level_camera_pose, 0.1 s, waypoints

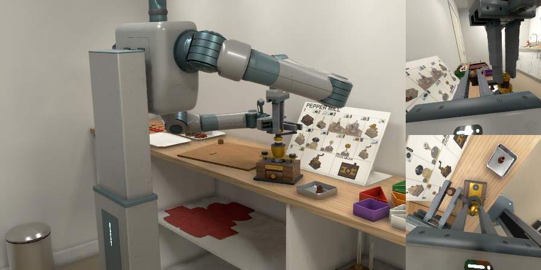R 283 405 1845, 0 100 0, -50 0 -87, 32. L 361 404 1873, 59 0 -80, -80 0 -59, 22. Base. Camera 607, -1 22 98, 100 3 0
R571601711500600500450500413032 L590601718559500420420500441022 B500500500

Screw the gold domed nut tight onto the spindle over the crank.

R571601711500600500548500412032 L590601718560500420420500440009
